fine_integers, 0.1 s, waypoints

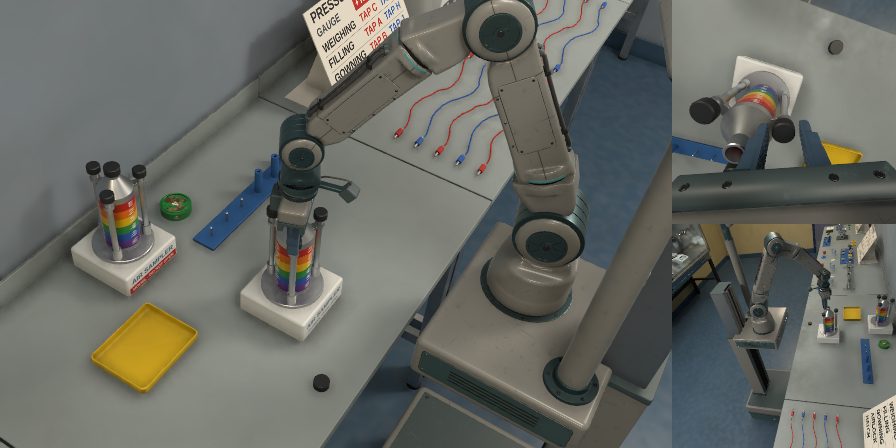R 439 179 241, 1 0 -100, -37 93 0, 34. Base. Camera -51 996 1249, 32 -63 -71, -85 -52 8
43942,17931,24055,-5984,30793,-54,3408,0,0,0

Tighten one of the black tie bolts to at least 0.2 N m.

43942,17931,23855,-6016,30787,-46,2908,2,1,-4
